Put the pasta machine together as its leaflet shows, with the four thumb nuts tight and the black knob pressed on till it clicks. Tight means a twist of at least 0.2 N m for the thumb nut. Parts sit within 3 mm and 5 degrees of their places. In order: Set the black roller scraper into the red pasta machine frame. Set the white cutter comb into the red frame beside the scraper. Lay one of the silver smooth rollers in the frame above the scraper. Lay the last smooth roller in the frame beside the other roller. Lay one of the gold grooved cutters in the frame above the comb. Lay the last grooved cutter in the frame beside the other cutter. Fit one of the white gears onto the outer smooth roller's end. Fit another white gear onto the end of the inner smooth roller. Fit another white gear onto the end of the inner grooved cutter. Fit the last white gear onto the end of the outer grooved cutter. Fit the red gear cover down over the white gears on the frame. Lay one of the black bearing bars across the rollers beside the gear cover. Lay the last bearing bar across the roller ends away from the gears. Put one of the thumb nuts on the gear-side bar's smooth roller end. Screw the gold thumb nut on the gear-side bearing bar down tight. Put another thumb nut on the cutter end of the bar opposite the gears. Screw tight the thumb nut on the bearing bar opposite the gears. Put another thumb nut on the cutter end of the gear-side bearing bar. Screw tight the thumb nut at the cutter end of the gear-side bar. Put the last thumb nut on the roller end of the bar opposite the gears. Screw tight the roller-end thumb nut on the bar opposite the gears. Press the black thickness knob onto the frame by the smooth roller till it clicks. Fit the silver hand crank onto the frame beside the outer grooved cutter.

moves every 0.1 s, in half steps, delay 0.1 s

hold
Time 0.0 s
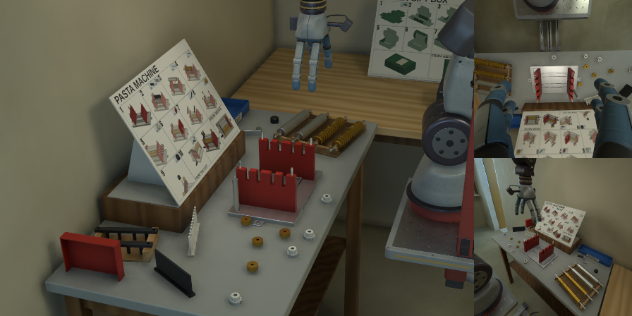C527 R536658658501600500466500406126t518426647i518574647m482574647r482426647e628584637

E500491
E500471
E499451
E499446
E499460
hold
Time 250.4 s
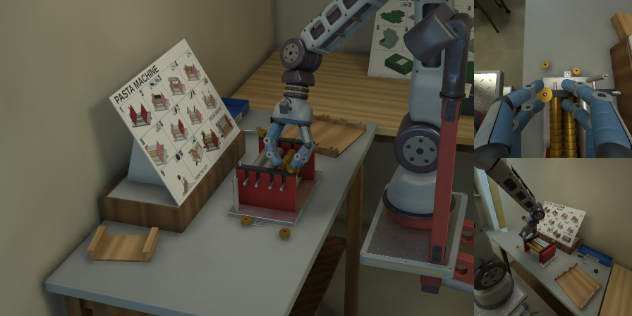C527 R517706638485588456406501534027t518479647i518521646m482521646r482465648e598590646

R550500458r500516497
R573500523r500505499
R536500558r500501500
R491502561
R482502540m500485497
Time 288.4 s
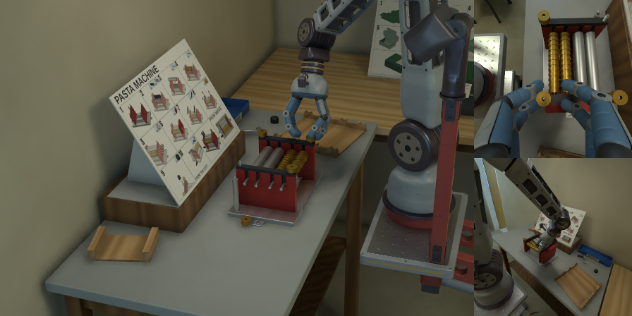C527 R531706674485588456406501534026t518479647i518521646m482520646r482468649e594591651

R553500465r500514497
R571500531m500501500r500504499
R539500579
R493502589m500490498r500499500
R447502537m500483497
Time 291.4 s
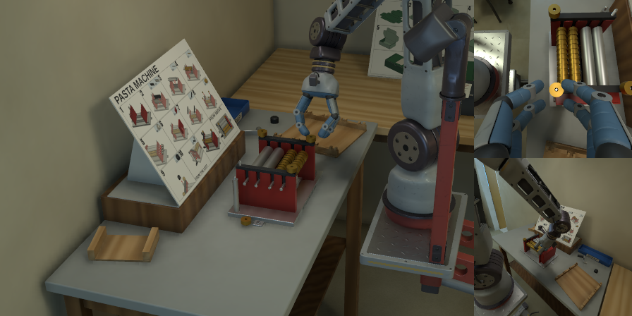C527 R536706681484588455406500534026t518479647i518521646m482522647r482479647e593591653

R460500419m500499500
R507500411
R554500465r500514497
R569500527m500501500r500504499
R532500560
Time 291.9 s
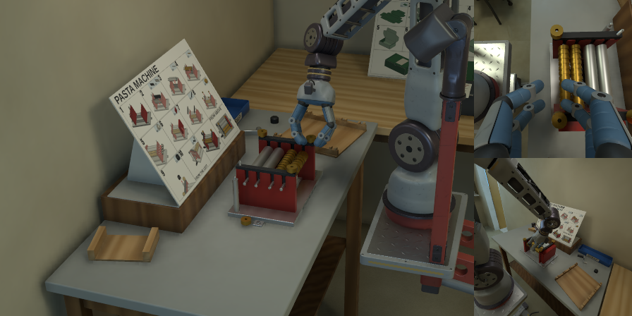C527 R539706670483588455406500534026t518479647i518521646m482529649r482480646e600590645

R491502561m500492498r500499500
R481502539m500484496
Rm500492498
Rm500498500
Rm500501501
hold
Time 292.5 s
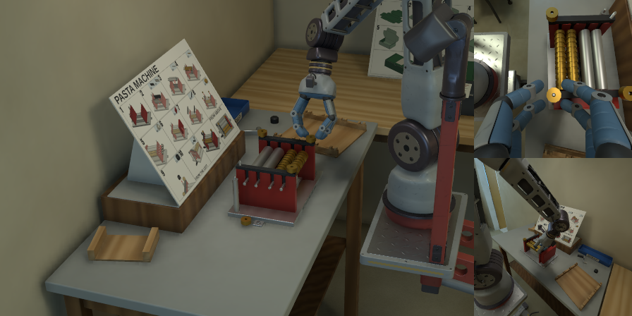C527 R537706678484588456406500534026t518479647i518521646m482521647r482479646e595591651

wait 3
R494502485513500495500
R489504472528500489500
R490502471534500487500
R493502483535500489500
R496504489535500489500
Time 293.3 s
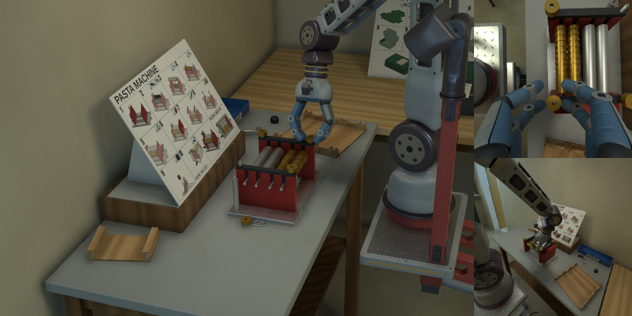C527 R536707674491596473406501534026t518479647i518521646m482521647r482479646e602590644

R498504492535500489500
R498504497529500490500
R499502498521500493500
R499502498511502496500
hold
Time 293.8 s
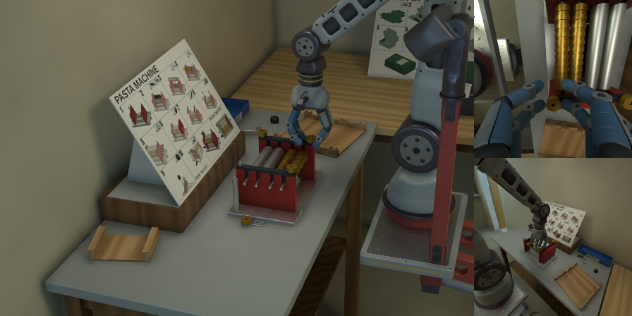C527 R536708674500600498406500534026t518479647i518521646m482521647r482479646e606591642

R500500500502500499500
hold
hold
Rt500506501i500497501m500497501r500503501
Rt500507500i500495500m500492498r500508498
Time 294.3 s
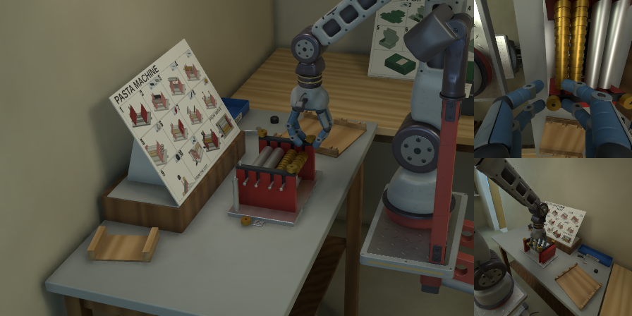C527 R536708674500600500406500535025t518480647i518521647m482521647r482480646e606591642

Rt500508499i500494499
Rt500510498i500493498m500495499r500508497
Rt500509498i500494498m500492497
Rt500509498i500494499
Ri500495499
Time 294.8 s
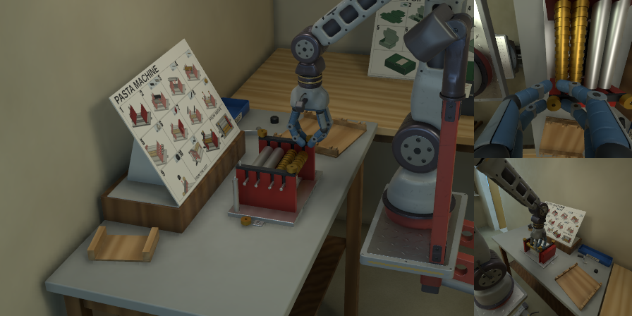C527 R536708674500600500406500535003t518493645i518512645m482519647r482483646e606591642

Ri500495499
Ri500494499
hold
Ri500494498
hold
Rt500498502i500501501m500500501r500499501
R500500500500506500500t500501502i500498502m500500501
R498500501500512500500m500499500
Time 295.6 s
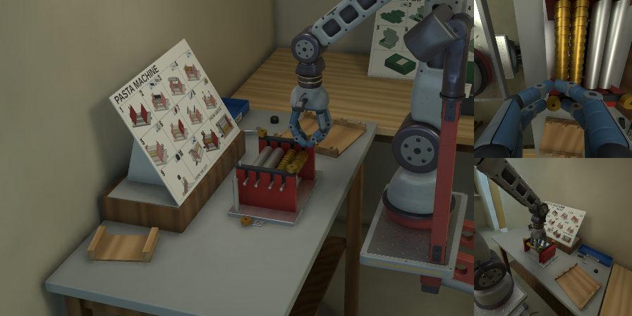C527 R536708674500600500406500535000t518494646i518509646m482520647r482482647e606591642

R498500501500514500500i500495500m500499499
R498500501500514500500t500504498i500494497m500492497r500506498
R498500501500518500500t500512493i500483490m500480492r500518492
R497500502500524500500t500520487i500471481m500468484r500530485
R497500502500530500500t500525483i500465475m500461478r500537479
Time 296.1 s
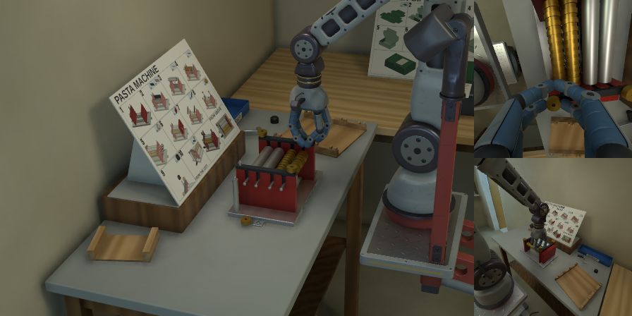C527 R535708674500600500412500548000t518496646i518507646m482518647r482483646e605591643

R495500503500534500500t500524484
R496498505500536500500
R496498505500536500500t500523485
R496500505500536500500
R496500505500536500500
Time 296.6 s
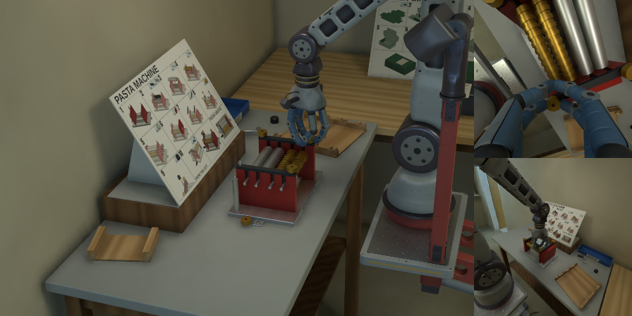C527 R534708675500600500433500575000t518497645i518507646m482517646r482484646e604590643

R496498505500536500500
R499498505500536500500
R499500505500536500500
R499500505500536500500
R499498505500536500500
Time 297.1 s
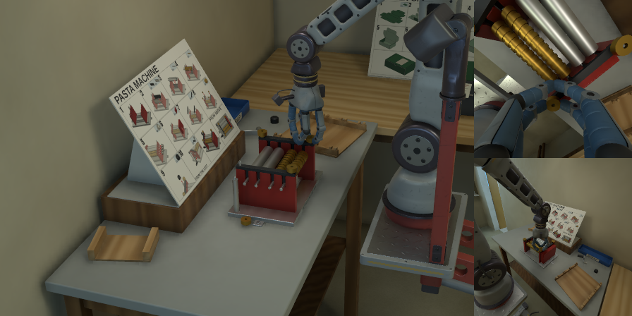C527 R533708676500600500458500591000t518497645i518507646m482517646r482484646e603590644

R499498505500536500500
R499500505500534500500
R500500507500534500500
R500498507500536500500
R500498507500536500500
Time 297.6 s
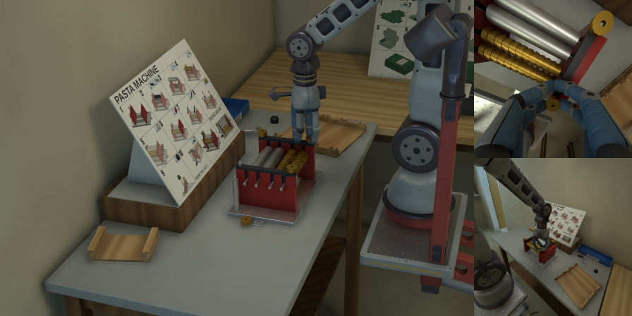C527 R533708677500600500489500599000t518497645i518507646m482517646r482483646e602590644

R501500506500536500500
R501500506500536500500
R501500506500536500500
R501500506500536500500
R501498506500536500500
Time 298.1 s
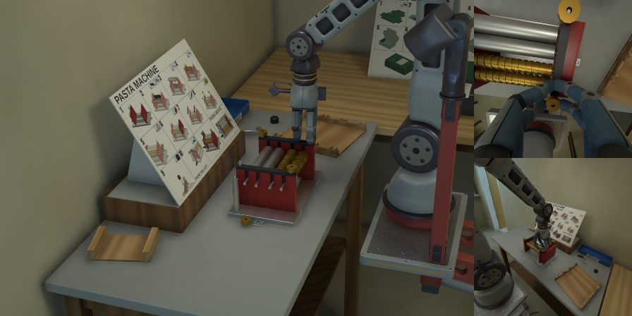C527 R533708679500600500522500598000t518497645i518507646m482517646r482483646e601590644

R501498506500536500500
R504500507500536500500
R504500507500536500500
R503498505500536500500
R503500505500536500500
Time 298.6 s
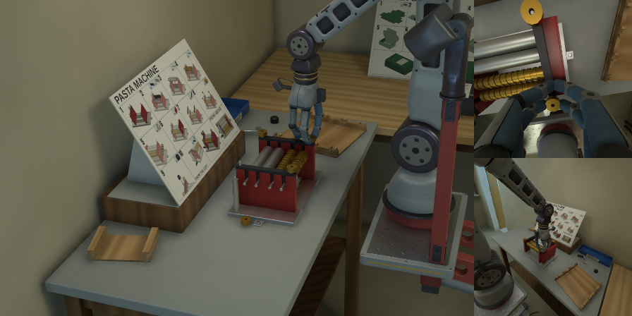C527 R533708680500600500555500583000t518497645i518507646m482517646r482483646e601590644

R504500507500536500500
R504500507500536500500
R505498504500534500500
R505498504500534500500
R505500504500536500500
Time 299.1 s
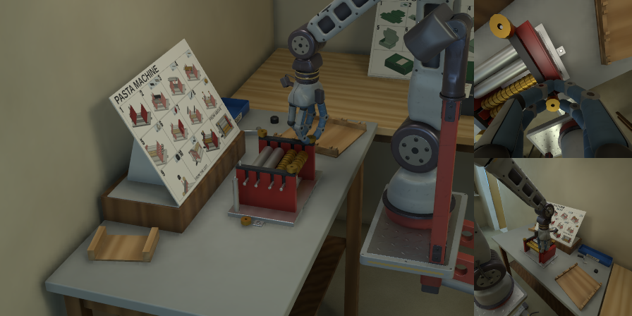C527 R534708681500600500579500562000t518497645i518507646m482516646r482483646e602590644

R505500504499534498500
R504500502499522498500
R501500502500508500500
R501498502
hold
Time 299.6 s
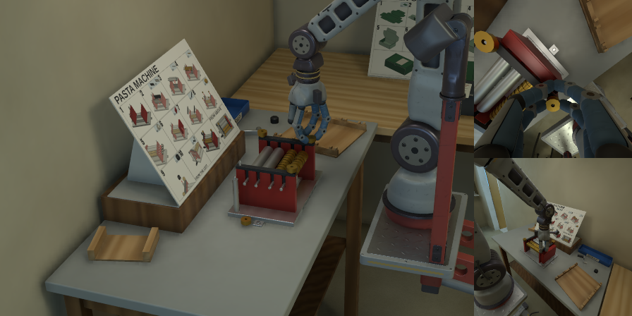C527 R535708682500600500588500548000t518497645i518507646m482516646r482483646e602590644

Ri500466476m500464479r500536479
Rt500514491i500476485m500472486r500528486
Rt500496498i500497496m500490496r500511496
Rt500483501i500513500m500503500r500498500
Rt500484501i500515501m500505500r500497500
Rt500488502m500505500r500497500
hold
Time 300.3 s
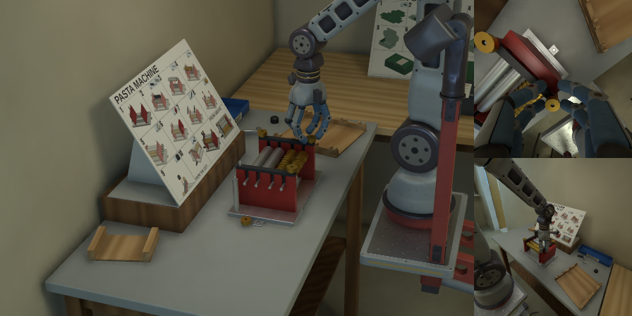C527 R535708682500600500588500548023t518480646i518519646m482521646r482479647e602590644

Ri500502501m500501500
R500500500500498500500r500501500
R501500497500484504500r500501500
R501500497500470507500
R502498496499462510500
R502498496499462510500
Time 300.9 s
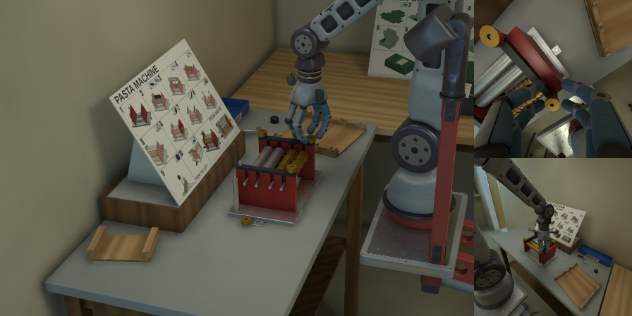C527 R535708682497600499582503557026t518479647i518521647m482522646r482478647e603590643

R503498494500462512500
R502500496500462512500
R502500496499462510500
R501500497499462510500r500503499
R501498497500462512500
